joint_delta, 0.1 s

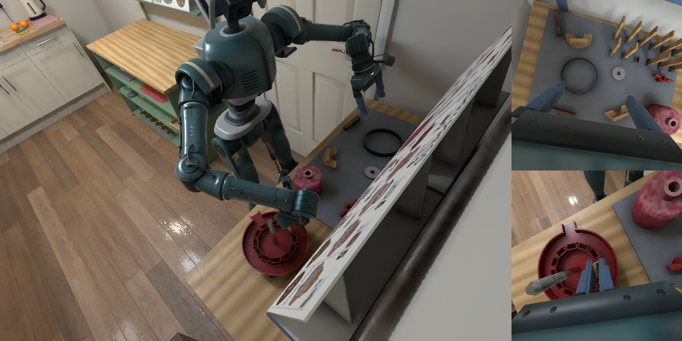R joints 76 46 -83 72 98 -103 -138, 466 -305 960, -41 11 -91, 26 96 0, 9. L joints 65 50 -57 123 61 -98 60, 462 200 1064, 42 -1 -91, -3 -100 0, 110. Torso joints 460. Base. Camera 758 -596 1701, -52 38 -76, 73 67 -16

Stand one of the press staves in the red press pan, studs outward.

R498499500497499502498491 B500500500
